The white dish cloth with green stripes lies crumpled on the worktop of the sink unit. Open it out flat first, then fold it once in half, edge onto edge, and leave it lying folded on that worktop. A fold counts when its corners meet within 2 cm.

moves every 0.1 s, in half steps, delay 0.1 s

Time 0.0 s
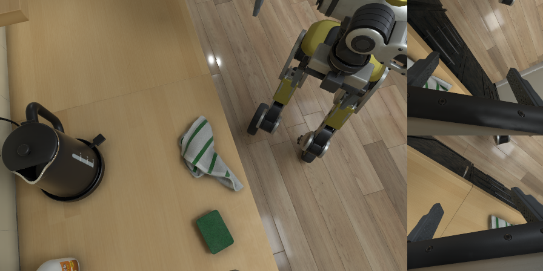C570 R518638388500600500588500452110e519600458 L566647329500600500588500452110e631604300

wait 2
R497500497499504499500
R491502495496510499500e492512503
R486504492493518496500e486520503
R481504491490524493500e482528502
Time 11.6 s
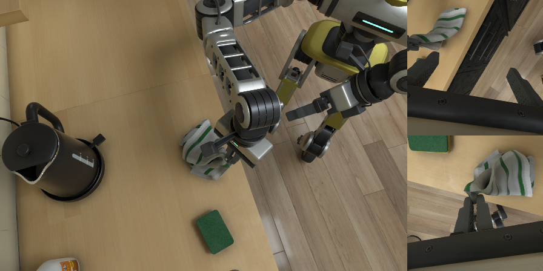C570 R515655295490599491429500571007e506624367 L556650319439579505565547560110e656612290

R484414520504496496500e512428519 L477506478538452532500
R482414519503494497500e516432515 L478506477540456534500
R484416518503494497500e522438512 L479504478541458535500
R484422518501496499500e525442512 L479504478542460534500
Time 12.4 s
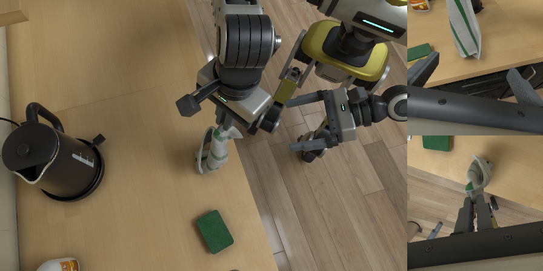C570 R509624302495599491425502566007e513601372 L548652311410543496504518598110e663629285

R492462509e517482499 L490502488522482520500
R493470507 L493502490516486515500
R496478504 L495502493510490510500
R497486503499498501500 L497500494507494507500
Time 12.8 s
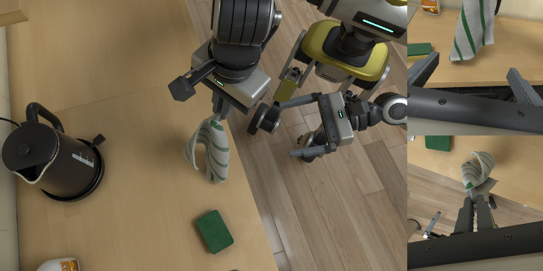C570 R507616304495600492424502565007e517596371 L546652309406532490490502599110e663642285

L497500497504496504500
R499498501500500500500
R500500500
hold
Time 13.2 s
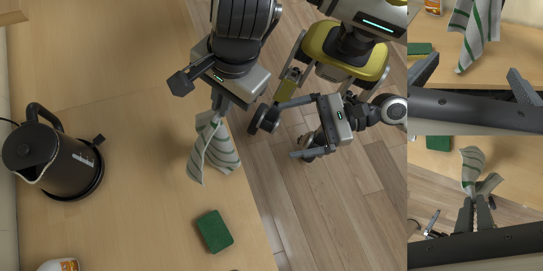C570 R507615304495599491424502565007e518596371 L545652308405531489488500599110e663644285

hold
hold
hold
hold
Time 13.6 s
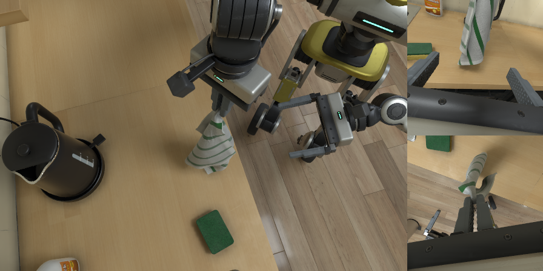C570 R507615304495599491424502565007e518596371 L545652308405531489488500599110e662644285

hold
hold
hold
hold
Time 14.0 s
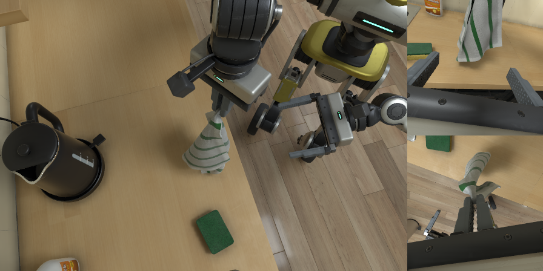C570 R507615304495599491424502565007e518596371 L545652308405531489488500599110e662644285

hold
hold
hold
hold
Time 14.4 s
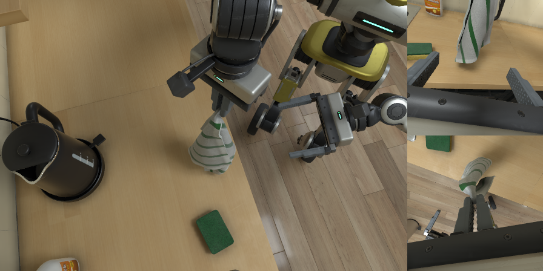C570 R507615304495599491424502565007e518596371 L545652308405531489488500599110e662644285

hold
hold
hold
hold
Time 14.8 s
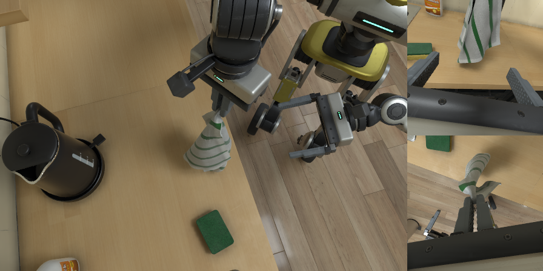C570 R507615304495599491424502565007e518596371 L545652308405531489488500599110e662644285

hold
hold
hold
hold
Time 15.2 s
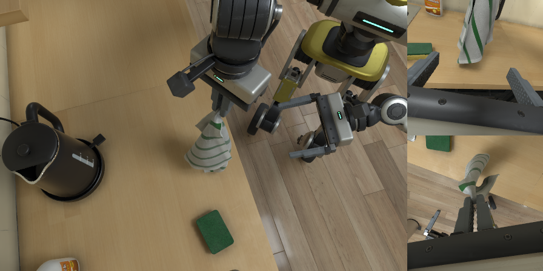C570 R507615304495599491424502565007e518596371 L545652308405531489488500599110e663644285

hold
hold
hold
hold
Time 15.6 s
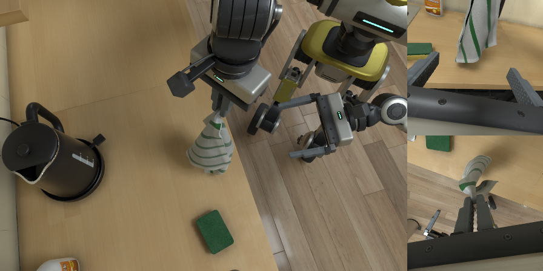C570 R507615304495599491424502565007e518596371 L545652308405531489488500599110e663644285

hold
hold
hold
hold
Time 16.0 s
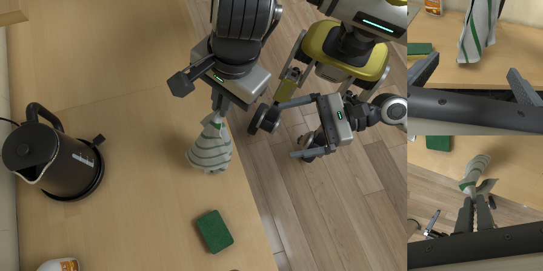C570 R507615304495599491424502565007e518596371 L545652308405531489488500599110e663644285

hold
hold
hold
hold
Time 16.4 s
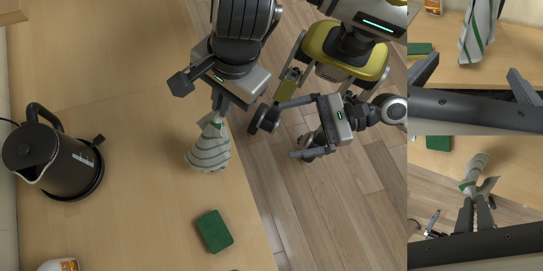C570 R507615304495599491424502565007e518596371 L545652308405531489488500599110e662644285

hold
hold
hold
hold
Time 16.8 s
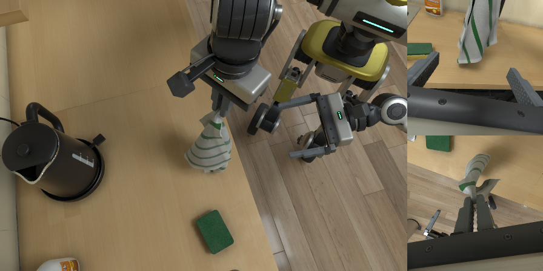C570 R507615304495599491424502565007e518596371 L545652308405531489488500599110e662644285

hold
hold
hold
hold
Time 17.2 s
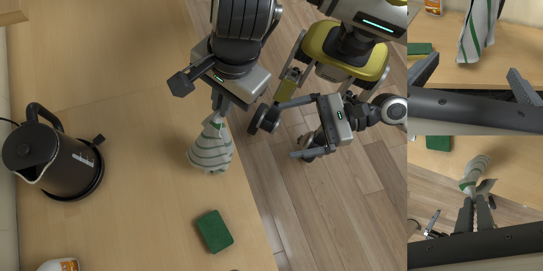C570 R507615304495599491424502565007e518596371 L545652308405531489488500599110e663644285

L496500499501496496460
L487500496504488490460
L474500493508478483460
L466502490510468477466
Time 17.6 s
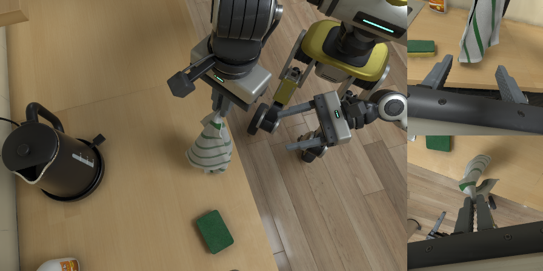C570 R507615304495599491424502565007e518596371 L543652307409538482480498598053e656642285

L460500490513462471500
L457500490513458468500
L459502489513458468500
L461504489512460470500
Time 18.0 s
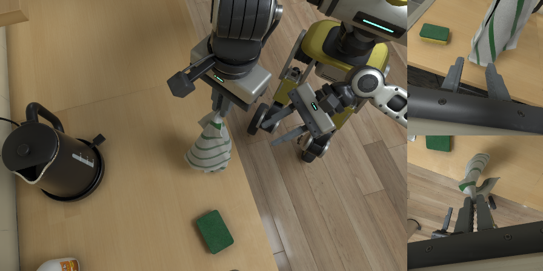C570 R507615304495599491424502565007e518596371 L534653305428558463452497588036e635633290

L466508487509468476500
L468514487505478483500
L478516488504488490500
L487512491
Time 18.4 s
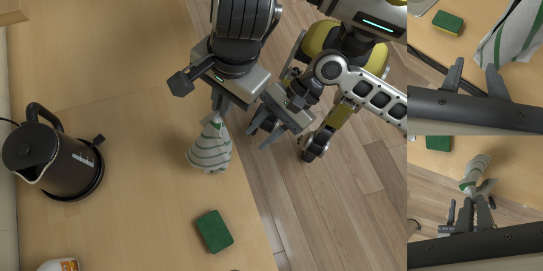C570 R507615304495599491424502565007e518596371 L527655302444569455437500578036e622629296

L494506495500498500500
L497502497
hold
hold
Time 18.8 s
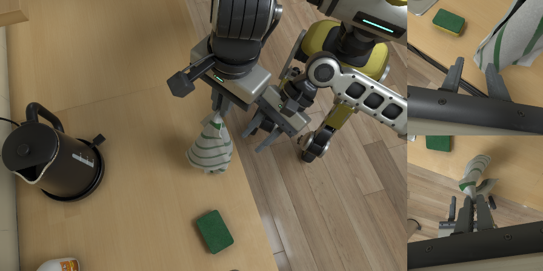C570 R507615304495599491424502565007e518596371 L526656302445570454436500577036e621629297

hold
hold
hold
hold
hold
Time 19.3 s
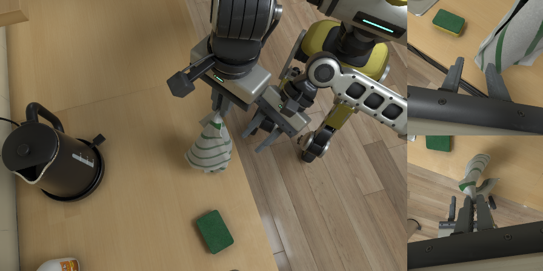C570 R507615304495599491424502565007e518596371 L526656302445569454436500577036e621629297

hold
L496506496
L490512490
L480520484500502500500
L474526478
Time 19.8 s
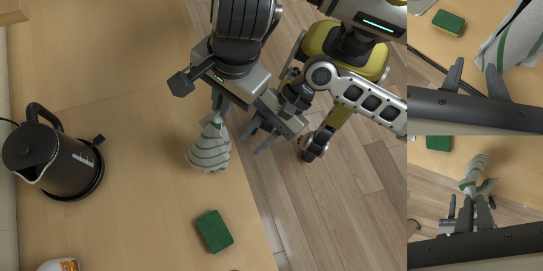C570 R507615304495599491424502565007e518596371 L524658300444570454437500577036e621631297

L471530476500502500500
L472530477
L477528481500502500500
L478524482
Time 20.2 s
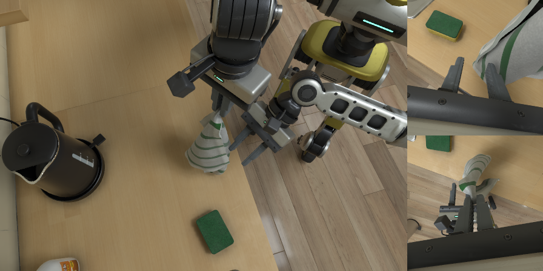C570 R507615304495599491424502565007e518596371 L519664295444570455437500578036e618634299

L480522484
L480522487
L485518489
L490512493
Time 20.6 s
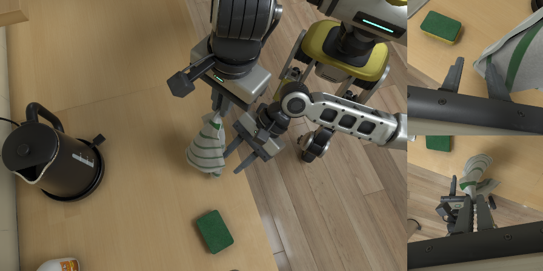C570 R507615304495599491424502565007e518596371 L514669292444570455438500578036e615637300

L497506497
hold
hold
hold
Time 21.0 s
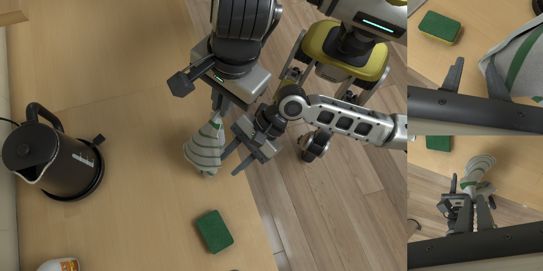C570 R507615304495599491424502565007e518596371 L514670291444570455438500578036e615637300

hold
hold
hold
hold
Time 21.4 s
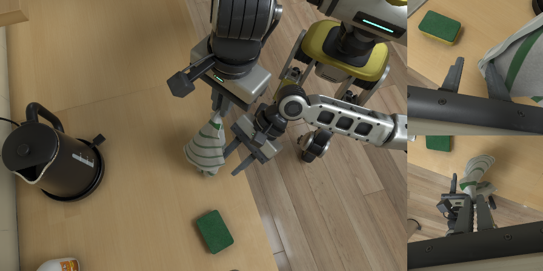C570 R507615304495599491424502565007e518596371 L514670291444570455438500578036e615637300

hold
hold
hold
hold
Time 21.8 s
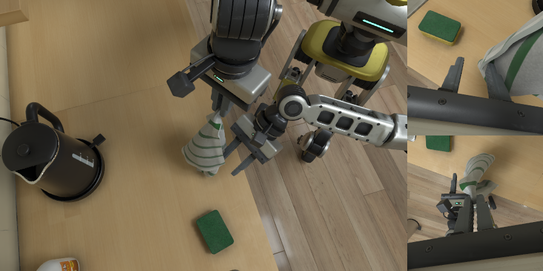C570 R507615304495599491424502565007e518596371 L514670291444570455438500578036e615637300

L500500500500500500485
hold
hold
hold
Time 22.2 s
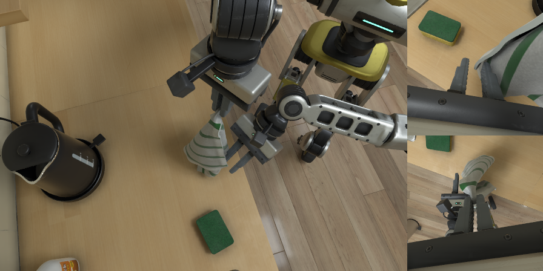C570 R507615304495599491424502565007e518596371 L514670291444570455438500578021e615637300

L500502497
hold
L500502497
L496502496
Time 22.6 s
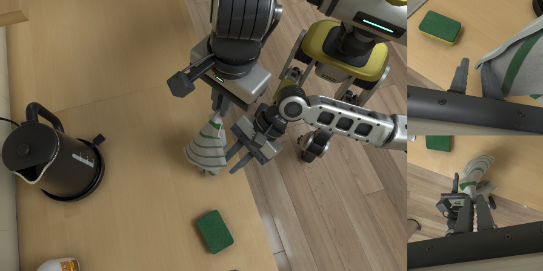C570 R507615304495599491424502565007e518596371 L514670291444570455438500578021e615637300

L494502495
L494504495
L497502497
hold
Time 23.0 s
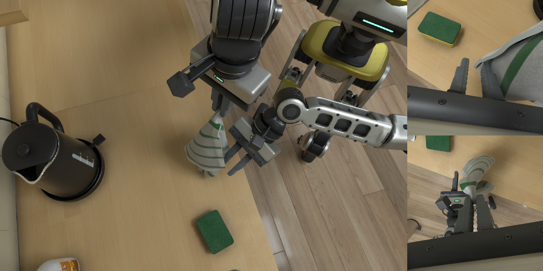C570 R507615304495599491424502565007e518596371 L513671290444570455438500578021e615638301

hold
hold
hold
hold
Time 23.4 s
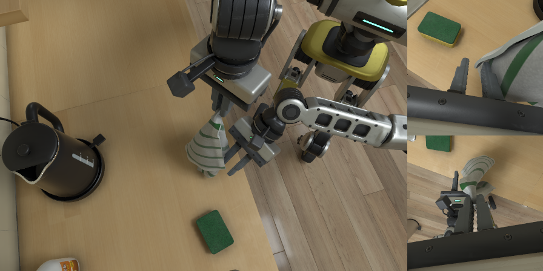C570 R507615304495599491424502565007e518596371 L513670290444570455438500578021e615638301

hold
hold
hold
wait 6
L503498503500500500521
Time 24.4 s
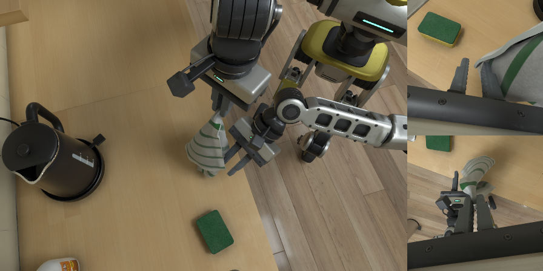C570 R507615304495599491424502565007e518596371 L513670290444570455438500578021e615638301

L507496507
L516490512
L522486518
R500500500499506499500 L529484524499502501500
